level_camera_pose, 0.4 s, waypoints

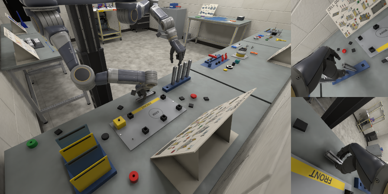R -13 545 683, 20 97 16, -62 0 79, 13, tips 15 33 124, 24 61 125, 7 62 125, -10 40 63, -21 39 57. L 197 374 826, 0 100 0, -65 0 76, 25, tips 15 -19 124, 15 -75 126, 7 -44 74, -10 -40 66, -21 -39 59. Base. Camera 568, 0 63 78, 100 0 0
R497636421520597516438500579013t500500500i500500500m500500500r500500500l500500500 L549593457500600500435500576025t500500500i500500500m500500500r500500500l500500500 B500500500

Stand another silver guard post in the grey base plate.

R497628421521597516439500579000t505536481i496480491m498481490r500500496l500500498 L549593457500600500436500577026t499501500
